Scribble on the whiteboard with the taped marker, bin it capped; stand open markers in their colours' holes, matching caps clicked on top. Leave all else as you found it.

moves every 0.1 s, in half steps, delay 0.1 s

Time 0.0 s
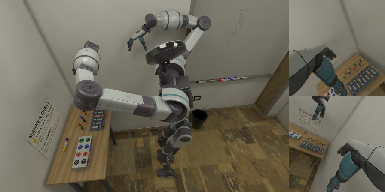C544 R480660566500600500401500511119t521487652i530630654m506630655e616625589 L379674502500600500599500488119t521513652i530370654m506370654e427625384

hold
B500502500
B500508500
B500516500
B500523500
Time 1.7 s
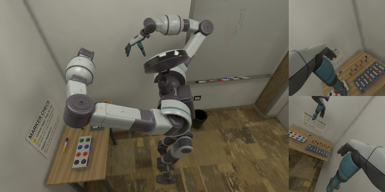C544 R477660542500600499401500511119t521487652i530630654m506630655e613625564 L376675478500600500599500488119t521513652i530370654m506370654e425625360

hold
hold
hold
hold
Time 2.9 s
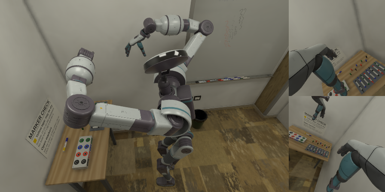C544 R477660541500600500401500511119t521487652i530630654m506630655e613625564 L376674477500600500599500488119t521514652i533370654m509370654e425625360

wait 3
Ri501500500m501500500
Ri503500500m502500500
Rm503500500
Ri503501500
hold
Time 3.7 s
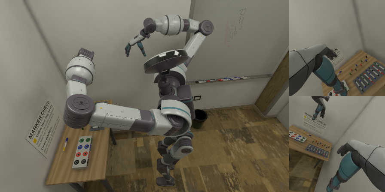C544 R477660541500600500401500511119t521486652i532629654m508630655e613625564 L376674477500600500599500488119t521514652i534370654m509370654e425625360

hold
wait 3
L504504505503500497500
L508508510509500494500
L514512514513498490500e497508493
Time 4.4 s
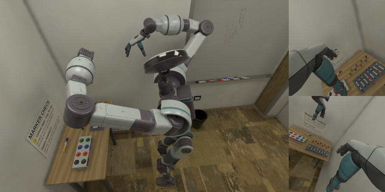C544 R477660541500600500401500511119t521486652i534630654m509630655e613625564 L377675478501600501599499488119t521514652i534370654m509370654e424625360

L521516520518498485500e495512493
L528516528524496480500e492520490
L535518534529496476500e492524484
L541516538534494472500e491528482
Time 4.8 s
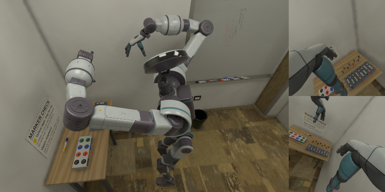C544 R477660541500600500401500511119t521486652i534630654m509630655e613625564 L381678483511598514599490490119t521514652i534370654m509370654e423628358

L546514540538492466500e488536481
L549508543540488461500e488540479
L552500544545486455500e488544475
L554488545548482447500e487550473
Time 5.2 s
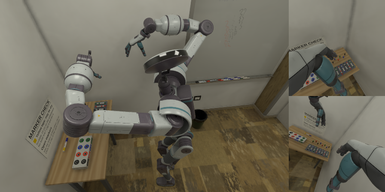C544 R477660541500600499401500511119t521486652i534630654m509630655e613625564 L392680493532586540595469491119t521514652i534370654m509370654e421635354

L553476542549480440500e489552468
L549464537550476435500e491554467
L540452532550474429500e492558464
L530442523551472422500e494564462
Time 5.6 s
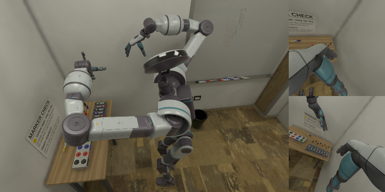C544 R477660541500600500401500511119t521486652i534630654m509630655e613625564 L404674504552547571576436487119t521514652i534370654m509370654e419645348

L513436512550470414500e495568461
L496428501550468408500e497570460
L481426490548468404500e500572461
L464432480547470400500e501578463
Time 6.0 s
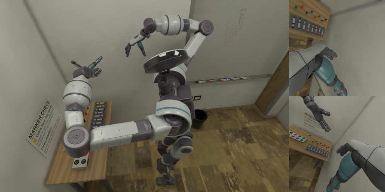C544 R477660541500600499401500511119t521486652i534630654m509630655e613625564 L408657508543486589531409471119t521514652i534370654m509370654e418658340

L450436472546472398500e503578469
L440452468545474396500
L430464463547476394500
L421484458544478393500
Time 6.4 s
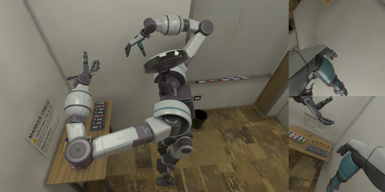C544 R477660541500600500401500511119t521486652i534630654m509630655e613625564 L396641502493441581473423442119t521514652i534370654m509370654e419672334

L415506454542478393500
L413530448542478393500
L417556442541478392500
L422580438537478391500e516594492
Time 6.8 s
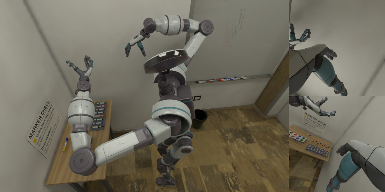C544 R477660541500600499401500511119t521486652i534630654m509630655e613625564 L375642492434450556445481419119t521514652i534370654m509370654e420689331

L435598437536480394500e519590493
L449620441534480394500e522586491
L467632442530478396500e524580491
L487638445525476400500e527576492
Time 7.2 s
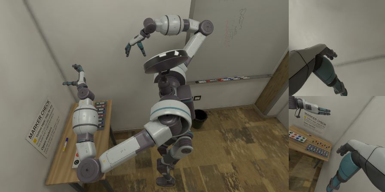C544 R477660541500600499401500511119t521486652i534630654m509630655e613625564 L360665477407506537468542415119t521514652i534370654m509370654e424706328

L502640444522476403500e529572491
L512634442519474411500e531566490
L513624435512472422500e532562489
L510610427507470435500e532558489
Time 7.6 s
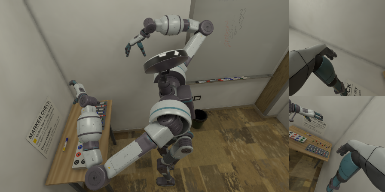C544 R477660541500600499401500511119t521486652i534630654m509630655e613625564 L360697465427562529522561424119t521514652i534370654m509370654e430722326

L506596422502468445500e532552489
L502586418497468454500e532548489
L500576416495470461500e532542489
L503574419495470465500e532540489
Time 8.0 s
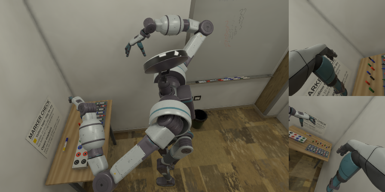C544 R477660541500600499401500511119t521486652i534630654m509630655e613625564 L362719448454587518561546435119t521514652i534370654m509370654e438734323

L508568422494470468500e531536490
L511562425495472470500e529534491
L514558430495476472500e527530492
L516552438494478474500e524526495
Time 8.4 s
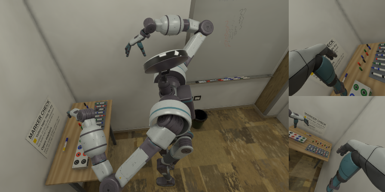C544 R477660541500600499401500511119t521486652i534630654m509630655e613625564 L365734430474596509582527450119t521514652i534370654m509370654e445742320

L517544444493480477500e522522496
L517540450495482481500e519518495
L516534457495486483500e517516495
L516526464494488485500e514512497
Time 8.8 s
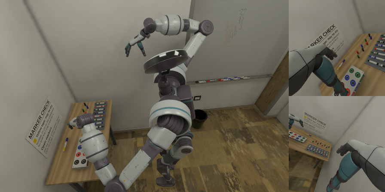C544 R477660541500600499401500511119t521486652i534630654m509630655e613625564 L369745418490599503592511462119t521514652i534370654m509370654e451747318

L512520471496490489500e510508498
L509516479496492491500e508508499
L506512487e504506500
L502504495499498498500
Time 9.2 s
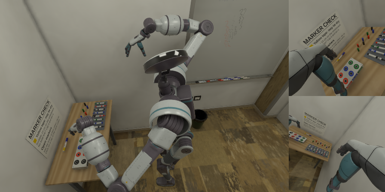C544 R477660541500600499401500511119t521486652i534630654m509630655e613625564 L373750411499600501595501469119t521514652i534370654m509370654e454750317

L501502497
hold
hold
hold
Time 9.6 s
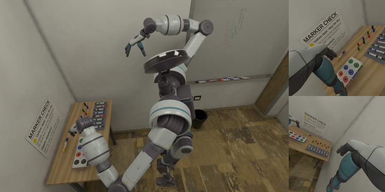C544 R477660541500600500401500511119t521486652i534630654m509630655e613625564 L373750410500600500595500470119t521514652i534370654m509370654e454750317

R483500489e475502523
R461500477e447496545
R437502465e427468537
R420500456e418436515
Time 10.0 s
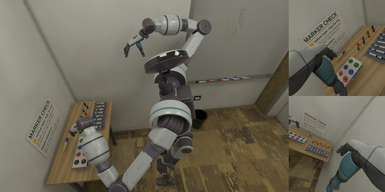C544 R473660538500600500401500511119t521486652i534630654m509630655e607625569 L373750410500600500595500470119t521514652i534370654m509370654e454750317

R416500449e412422500
R419500448e409438508
R439500459e419472523 L501500497500500500500
R461502477e447488519
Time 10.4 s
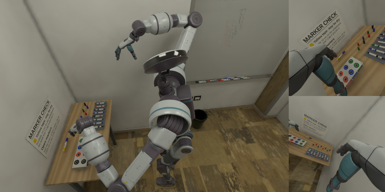C544 R456660528501600500401501512119t521486652i534630654m509630655e588610571 L373750410500600500595500470119t521514652i534370654m509370654e454750317

R482500492
hold
hold
hold
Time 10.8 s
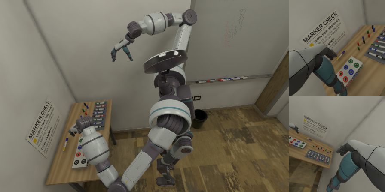C544 R450660525501600500401501511119t521486652i534630654m509630655e580607573 L373750410500600500595500470119t521514652i534370654m509370654e454750317

hold
hold
R497500503
hold
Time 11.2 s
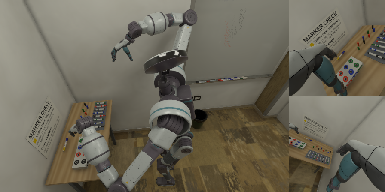C544 R451660525500600500401500511119t521486652i534630654m509630655e581608573 L373750410500600500595500470119t521514652i534370654m509370654e454750317

hold
hold
hold
R499502498
R498502494496502500500e494504507
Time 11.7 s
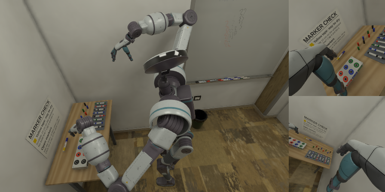C544 R450660525500600500401500511119t521486652i534630654m509630655e581608573 L373750410500600500595500470119t521514652i534370654m509370654e454750317

R499502492493504498500e489508511
R498502490490506497500e486510514
R497502486488506496500e482510515
R496500480485508495500e479514519
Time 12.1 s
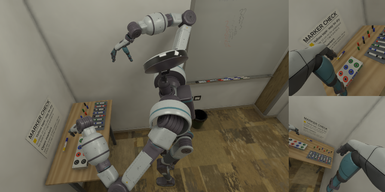C544 R450661523501600495401502514119t521486652i534630654m509630655e579609575 L373750410500600500595500470119t521514652i534370654m509370654e454750317

R496502478483510494500e475518523 L500500500
R497502475480512493500e472522526
R499500475478512494500e470524529
R498500473477514490500e467528532
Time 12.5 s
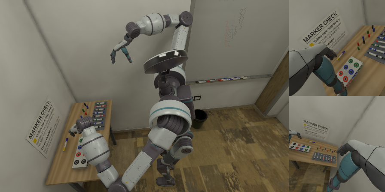C544 R450661518505598482403509521119t521486652i534630654m509630655e574613579 L373750410500600500595500470119t521514652i534370654m509370654e454750317

R500500472474516489500e464532534
R500500472471518488500e463540536
R501494474471520486500e463542536
R499502503500500500500
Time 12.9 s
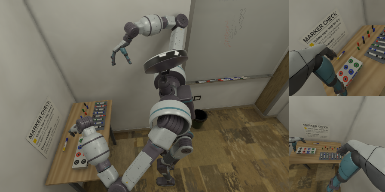C544 R450660512508594466406518528119t521486652i534630654m509630655e568618585 L373750410500600500595500470119t521514652i534370654m509370654e454750317

hold
hold
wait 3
B500503500
B501509500
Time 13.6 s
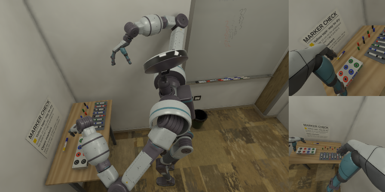C544 R450660512508594466406518528119t521486652i534630654m509630655e567618585 L373750410500600500595500470119t521514652i534370654m509370654e454750317

B502515500
B503520500
B504525500
L499502496 B505529500
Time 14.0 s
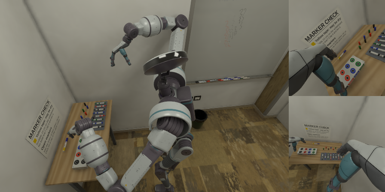C544 R448660507508594466406518528119t521486652i534630654m509630655e566618580 L372750405500600500595500470119t521514652i534370654m509370654e453750312

R499500498 B505532500
B505534500
B505536500
B505536500
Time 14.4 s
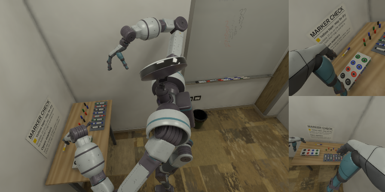C544 R445660493508594466406518528119t521486652i534630654m509630655e562618566 L368750391500600500595500470119t521514652i534370654m509370654e449750298

B505535500
B505533500
B505531500
B504527500
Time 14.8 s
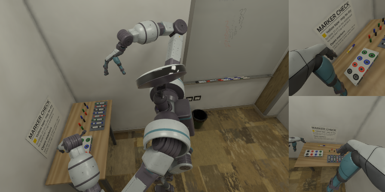C544 R441660478508594467406518528119t521486652i534630654m509630655e559618551 L364750376500600500595500470119t521514652i534370654m509370654e445750283

B503523500
B503518500
B502513500
B501507500
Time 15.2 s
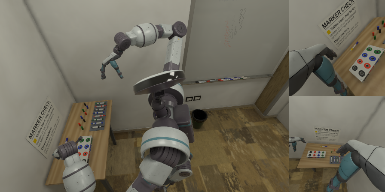C544 R438660467508594467406518528119t521486652i534630654m509630655e556618541 L361751366500600500595500470119t521514652i534370654m509370654e443750273

hold
hold
hold
hold
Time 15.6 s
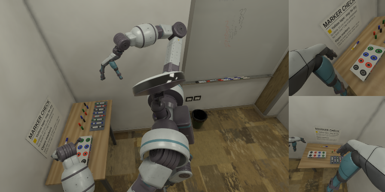C544 R437660466508594467406518528119t521486652i534630654m509630655e555618539 L361750364500600500595500470119t521514652i534370654m509370654e442750272

R498502501
R496504506500498500500
R494508513501496502500
R495510519501496502500
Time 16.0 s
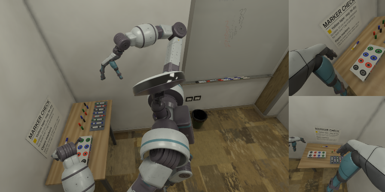C544 R437661467508594467406518528119t521486652i534630654m509630655e555619540 L361750364500600500595500470119t521514652i534370654m509370654e442750272

R494514524501496502500
R491518525501494502500
R489522526501492504500e490550530
R488524529501492504500e487558533
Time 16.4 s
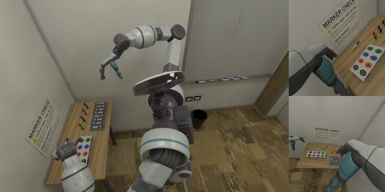C544 R436664472508594467404517524119t521486652i534630654m509630655e554625544 L361750364500600500595500470119t521514652i534370654m509370654e442750272

R485530532501490504500
R483534533501490504500
R482540531501488504500e479566530
R481544529501488504500e476576531
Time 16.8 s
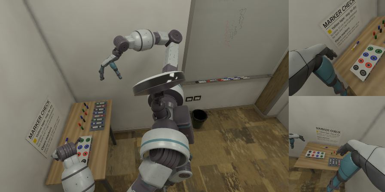C544 R432670478508594468402514517119t521486652i534630654m509630655e551637551 L361750364500600500595500470119t521514652i534370654m509370654e442750272

R477548528503486503500e470576529
R473552525504486505500e471574524
R471558520504484505500e466578522
R472560515506484504500e460582520
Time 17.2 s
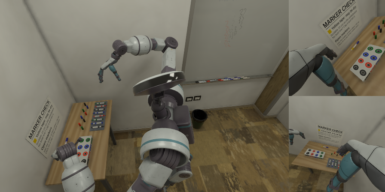C544 R427681484508595470401511507119t521486652i534630654m509630655e545655557 L361750364500600500595500470119t521514652i534370654m509370654e442750272

R469564510506482504500e457584517
R467566502506482504500e451586513
R466566496506482504500e450584509
R466570490506480504500e448584503
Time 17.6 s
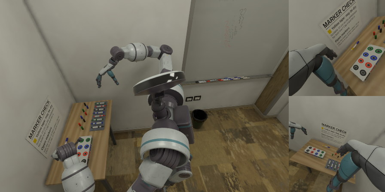C544 R420694487508596475400507494119t521486652i534630654m509630655e536673561 L361750364500600500595500470119t521514652i534370654m509370654e442750272

R464566484506478504500e444586500
R463566478506478504500e440586495
R463566471509480505500e441580491
R463558465509480507500e441572487
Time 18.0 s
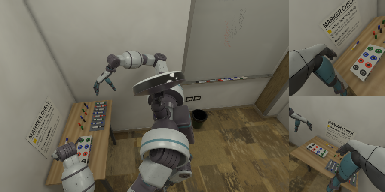C544 R413709484510597480403505478119t521486652i534630654m509630655e524692561 L361751364500600500595500470119t521514652i534370654m509370654e442750272

R465558460507478506500e442568484
R466556457507478506500e441566480
R467550455509480505500e442560478
R469546454509480505500e446554476
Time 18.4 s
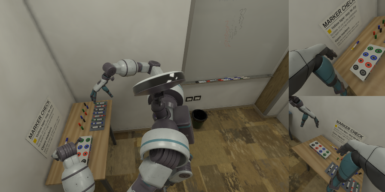C544 R405722476508599487407503463119t521486652i534630654m509630655e511707557 L361751364500600500595500470119t521514652i534370654m509370654e442750272

R473542453507480506500
R475540454507482506500
R476530456507484508500
R481528456507484506500
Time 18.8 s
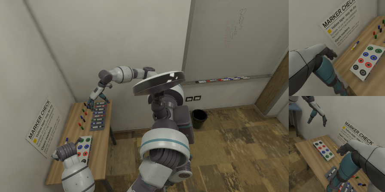C544 R399731466506600493414501450119t521486652i534630654m509630655e499718552 L361751364500600500595500470119t521514652i534370654m509370654e442750272

R484526459504486505500
R484520465504488505500
R488516470504490505500
R491514476503492503500
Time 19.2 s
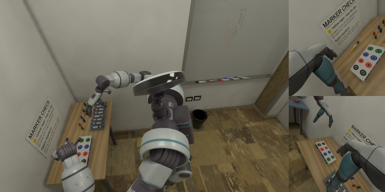C544 R395737457502600498419500441119t521486652i534630654m509630655e491725547 L361750364500600500595500470119t521514652i534370654m509370654e442750272

R493510481503494503500
R495506487501496502500
R499502492501498502500
hold
